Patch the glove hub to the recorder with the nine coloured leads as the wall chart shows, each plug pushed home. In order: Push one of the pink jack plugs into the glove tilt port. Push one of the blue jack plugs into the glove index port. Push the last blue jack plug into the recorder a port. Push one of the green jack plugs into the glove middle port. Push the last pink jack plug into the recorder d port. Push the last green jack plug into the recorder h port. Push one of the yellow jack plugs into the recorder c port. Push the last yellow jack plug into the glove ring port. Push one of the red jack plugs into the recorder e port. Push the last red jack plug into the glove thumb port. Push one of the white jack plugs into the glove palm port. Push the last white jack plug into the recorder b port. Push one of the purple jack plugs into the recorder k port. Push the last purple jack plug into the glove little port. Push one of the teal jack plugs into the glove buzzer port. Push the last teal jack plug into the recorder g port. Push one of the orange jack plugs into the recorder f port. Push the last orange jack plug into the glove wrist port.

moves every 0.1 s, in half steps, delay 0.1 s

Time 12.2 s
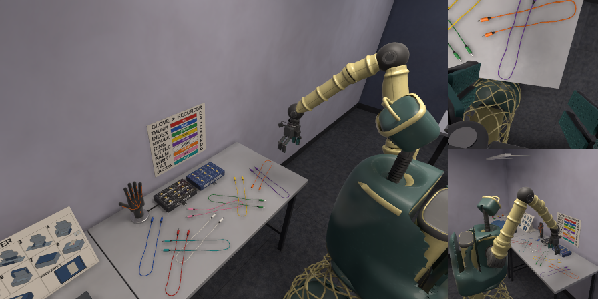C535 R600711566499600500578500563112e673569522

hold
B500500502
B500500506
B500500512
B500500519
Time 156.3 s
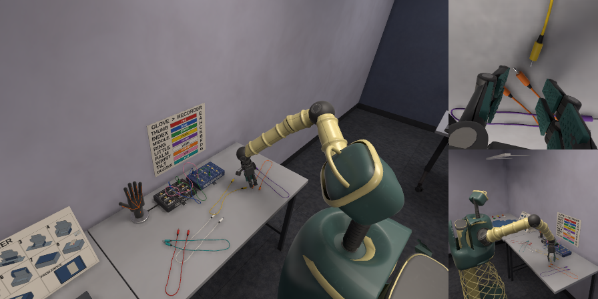C535 R548768556531594509470501595050e610631520

R478484498510500468500
R474492500510500466500e394510479
R470496501512500465500e394520479
R466498501512500465500
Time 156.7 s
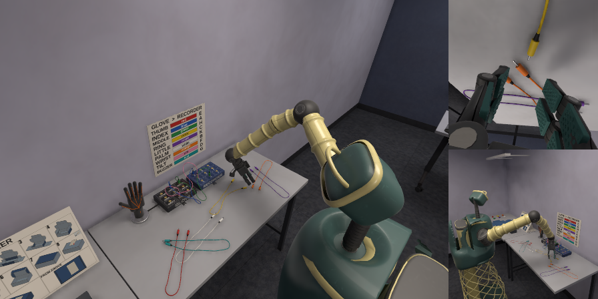C535 R543764556553583516471501596050e588632516

R467498498510498466500
R469498498510498468500
R469498498510500468500
R468500500512500465500
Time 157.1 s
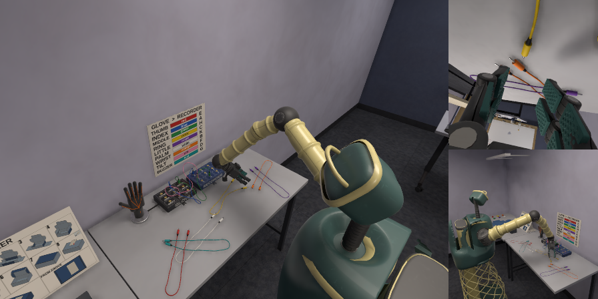C535 R536764556572566522470501596050e566640509

R470500500512498465500e416556470
R471502499510498468500
R478506498510500468500
R482516499510500472500
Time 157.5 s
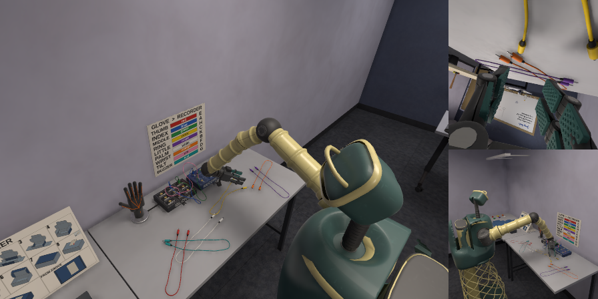C535 R529764556586543526471501596050e549653502

R486524497506498478500
R496522500504498488500
R500514500
R502506499
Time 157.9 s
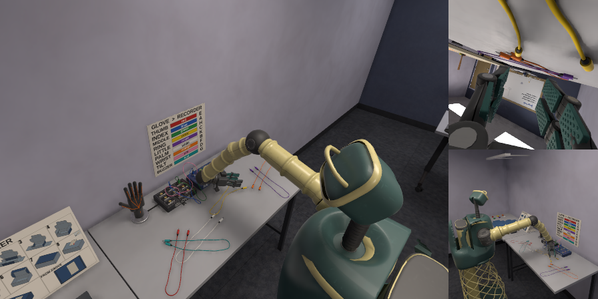C535 R527769556591530528471501596050e542662499

hold
hold
hold
R513508495500500500492
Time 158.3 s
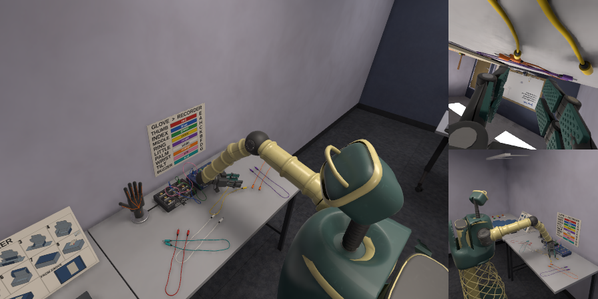C535 R527770556591530528470500595050e542662499

R523518488
R531522485e511502511
R527520487e514504514
R525520492500502500500e508508510
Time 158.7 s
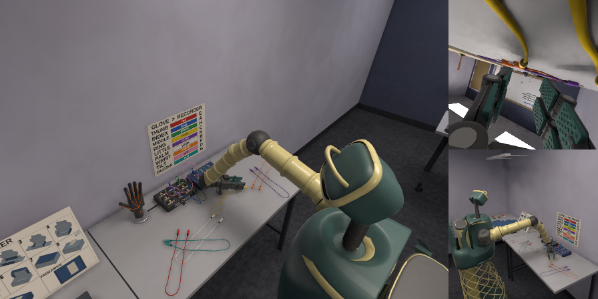C535 R533774553591530528470500595042e544662501

R521520498e505510507
R511516500
R504510500
hold
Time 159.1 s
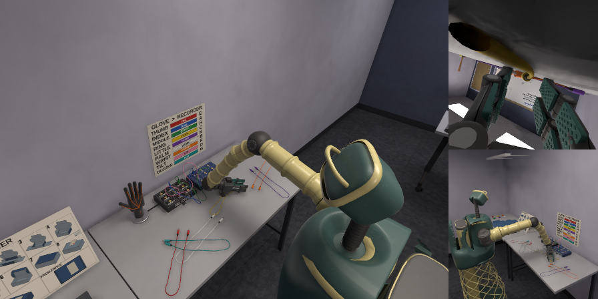C535 R536777553591530528471500596042e545664502

hold
hold
R503504501500500500460
R500502500498500501460
R500504500498500501490
